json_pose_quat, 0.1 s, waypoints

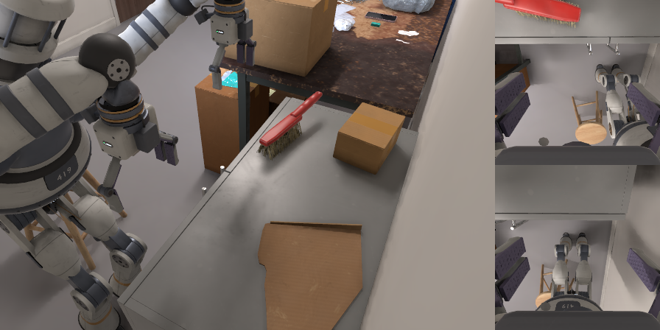R 405 -34 197, 0 0 -100, 0 -100 0, 120. L 377 323 222, 0 0 -100, 0 -100 0, 120. Camera 769 -327 646, -35 64 -69, 88 47 -1
{"right": {"position": [0.405, -0.034, 0.197], "rotation": [0.000, 1.000, 0.000, 0.001], "gripper": 0.120}, "left": {"position": [0.377, 0.323, 0.222], "rotation": [0.000, -1.000, 0.000, 0.000], "gripper": 0.120}}

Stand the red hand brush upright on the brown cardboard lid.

{"left": {"position": [0.379, 0.323, 0.219], "rotation": [0.004, -1.000, -0.012, -0.006], "gripper": 0.117}}
